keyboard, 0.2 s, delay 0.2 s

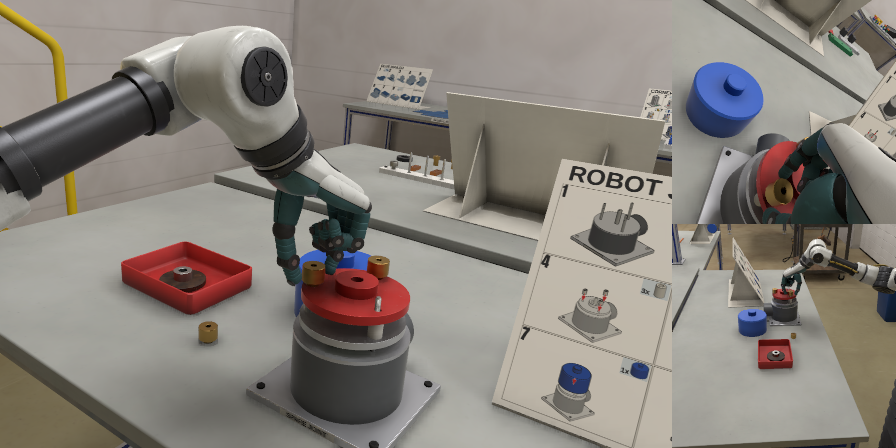R -7 234 522, 0 100 0, 76 0 65, 18, tips 15 24 124, 15 71 126, 6 43 73, -10 40 63, -21 39 58. Base. Camera 387, 3 33 94, 100 -8 0

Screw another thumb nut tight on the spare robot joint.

> s1 q17
